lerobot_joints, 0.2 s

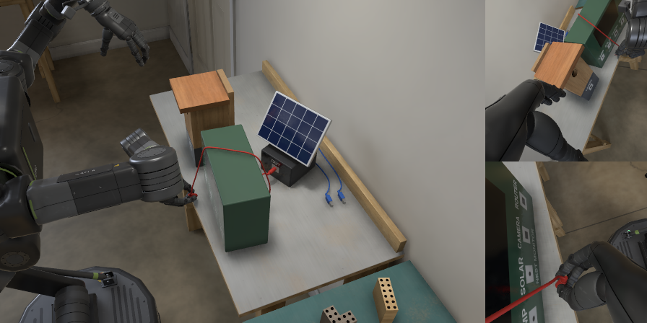R joints 98 4 -119 106 -112 83 63, 439 -13 39, 73 20 -65, -33 -73 -60, 0, tips 15 39 123, 25 57 126, 6 47 123, -10 42 56, -22 42 51. L joints 82 75 -35 126 101 -99 21, 330 294 330, -6 8 -99, -86 51 9, 96, tips 15 12 123, 21 -106 124, 4 -106 125, -13 -107 122, -28 -104 102. Torso joints 289. Base. Camera 336 -896 1049, 20 68 -71, 96 -28 0
{"right_j1.pos": 97.9, "right_j2.pos": 4.5, "right_j3.pos": -119.1, "right_j4.pos": 105.8, "right_j5.pos": -112.1, "right_j6.pos": 82.7, "right_j7.pos": 63.1, "right_grip.pos": 0, "right_thumb_x.pos": 14.8, "right_thumb_y.pos": 39.5, "right_thumb_z.pos": 123.0, "right_index_x.pos": 25.3, "right_index_y.pos": 57.0, "right_index_z.pos": 125.7, "right_middle_x.pos": 6.0, "right_middle_y.pos": 47.5, "right_middle_z.pos": 122.7, "right_ring_x.pos": -9.8, "right_ring_y.pos": 41.7, "right_ring_z.pos": 56.3, "right_little_x.pos": -22.0, "right_little_y.pos": 41.7, "right_little_z.pos": 51.1, "left_j1.pos": 82.2, "left_j2.pos": 74.6, "left_j3.pos": -35.4, "left_j4.pos": 125.6, "left_j5.pos": 101.3, "left_j6.pos": -98.8, "left_j7.pos": 20.9, "left_grip.pos": 100, "left_thumb_x.pos": 15.0, "left_thumb_y.pos": 12.0, "left_thumb_z.pos": 123.1, "left_index_x.pos": 21.1, "left_index_y.pos": -105.7, "left_index_z.pos": 124.2, "left_middle_x.pos": 4.0, "left_middle_y.pos": -106.3, "left_middle_z.pos": 125.3, "left_ring_x.pos": -12.6, "left_ring_y.pos": -106.9, "left_ring_z.pos": 121.5, "left_little_x.pos": -28.2, "left_little_y.pos": -104.4, "left_little_z.pos": 102.2, "t1.pos": 288.8, "forward.pos": 0.0, "left.pos": 0.0, "turn_left.pos": 0.0}

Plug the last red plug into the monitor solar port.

{"right_j1.pos": 96.8, "right_j2.pos": 5.5, "right_j3.pos": -118.8, "right_j4.pos": 108.4, "right_j5.pos": -115.9, "right_j6.pos": 83.3, "right_j7.pos": 73.3, "right_grip.pos": 0, "right_thumb_x.pos": 18.1, "right_thumb_y.pos": 56.3, "right_thumb_z.pos": 115.8, "right_index_x.pos": 20.3, "right_index_y.pos": 39.1, "right_index_z.pos": 118.7, "right_middle_x.pos": 6.3, "right_middle_y.pos": 47.7, "right_middle_z.pos": 123.2, "right_ring_x.pos": -9.8, "right_ring_y.pos": 41.6, "right_ring_z.pos": 56.5, "right_little_x.pos": -21.7, "right_little_y.pos": 41.8, "right_little_z.pos": 50.9, "left_j1.pos": 82.2, "left_j2.pos": 74.5, "left_j3.pos": -35.4, "left_j4.pos": 125.5, "left_j5.pos": 101.3, "left_j6.pos": -98.8, "left_j7.pos": 20.9, "left_grip.pos": 100, "left_thumb_x.pos": 15.0, "left_thumb_y.pos": 12.0, "left_thumb_z.pos": 123.1, "left_index_x.pos": 21.1, "left_index_y.pos": -105.7, "left_index_z.pos": 124.2, "left_middle_x.pos": 4.0, "left_middle_y.pos": -106.3, "left_middle_z.pos": 125.3, "left_ring_x.pos": -12.6, "left_ring_y.pos": -106.9, "left_ring_z.pos": 121.5, "left_little_x.pos": -28.2, "left_little_y.pos": -104.4, "left_little_z.pos": 102.2, "t1.pos": 288.8, "forward.pos": 0.0, "left.pos": 0.0, "turn_left.pos": 0.0}
